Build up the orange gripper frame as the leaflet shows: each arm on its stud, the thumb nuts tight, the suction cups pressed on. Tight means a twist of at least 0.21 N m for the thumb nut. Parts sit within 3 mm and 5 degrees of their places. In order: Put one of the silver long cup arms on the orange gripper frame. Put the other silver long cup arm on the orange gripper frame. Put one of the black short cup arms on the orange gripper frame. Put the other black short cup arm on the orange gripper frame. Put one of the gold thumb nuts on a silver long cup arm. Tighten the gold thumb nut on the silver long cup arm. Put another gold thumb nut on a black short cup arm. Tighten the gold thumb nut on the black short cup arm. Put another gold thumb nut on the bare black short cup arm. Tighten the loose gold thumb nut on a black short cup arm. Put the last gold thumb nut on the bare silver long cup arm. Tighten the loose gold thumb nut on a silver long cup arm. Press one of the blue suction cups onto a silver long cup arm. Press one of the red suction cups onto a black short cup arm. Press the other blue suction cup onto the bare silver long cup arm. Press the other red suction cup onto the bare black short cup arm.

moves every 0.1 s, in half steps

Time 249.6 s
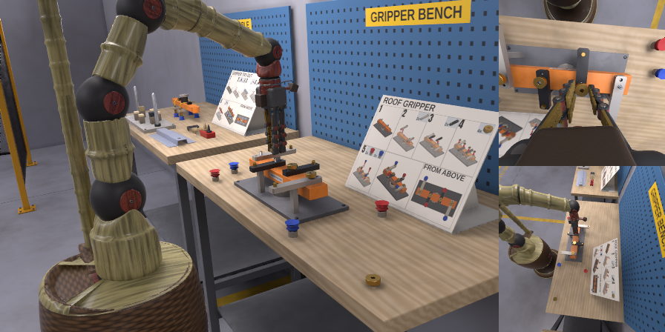C517 R512596607500600500447500585028e440493540

R500498498
R500502498
R498506498
R498510498500502500500
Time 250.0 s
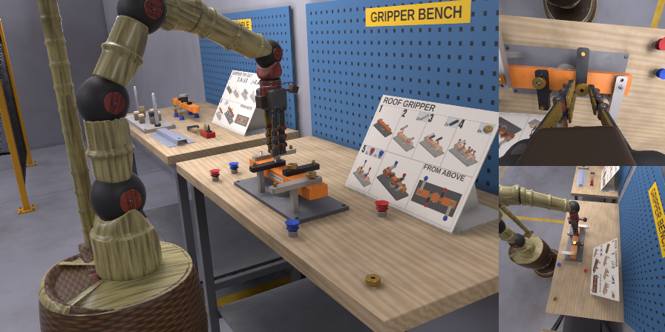C517 R512598607500600500447500585028e440493540

R499512496
R499514496
R498512498
R498510498
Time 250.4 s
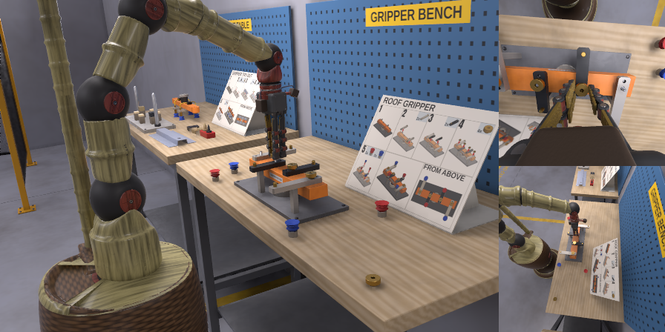C517 R512600607500600500448500585028e441494541

hold
R498504500
R498500500
hold
hold
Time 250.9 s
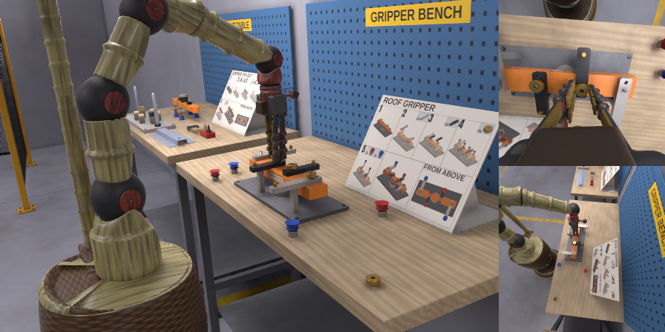C517 R512602607500600500448500585028e442494541

R498500500502546500500
R500500500502592500500
R498500500502610500500
R498500500502612500500
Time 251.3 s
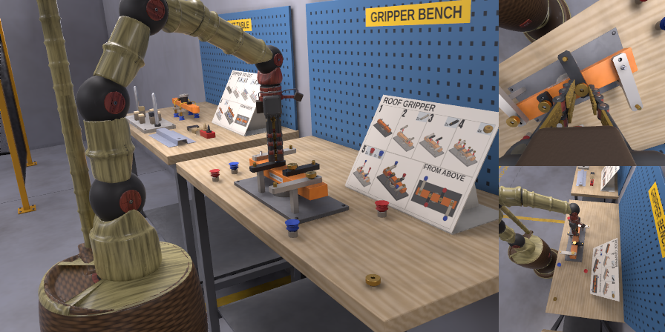C517 R512602607500600500510500600028e442494541

R498500500502612500500
R498500500502612500500
R498500500502612500500
R498500500502612500500
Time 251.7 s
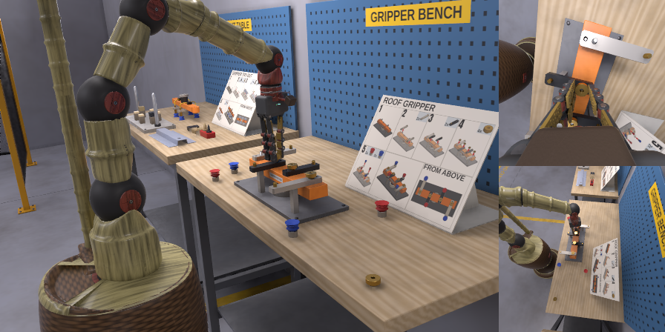C517 R512602607499600500580501559028e442494541

R498500500500610500500
R498500500500610498500
R498500500502612498500
R498500500502612500500
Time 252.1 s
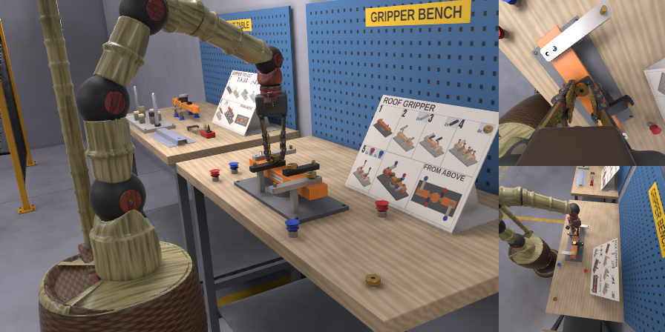C517 R512602607500600500600500491028e442494541

R498500500502612500500
R498500500502612500500
R498500500502612500500
R498500500500612500500
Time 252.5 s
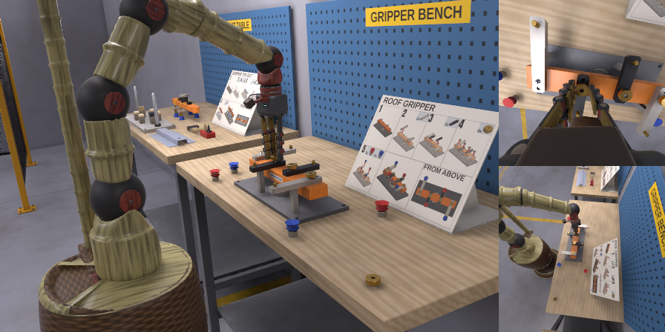C517 R512602607499600500551500414028e442494541

R498500500500612500500
R498498500502610498500
R498498500502610498500
R498498502500612500500
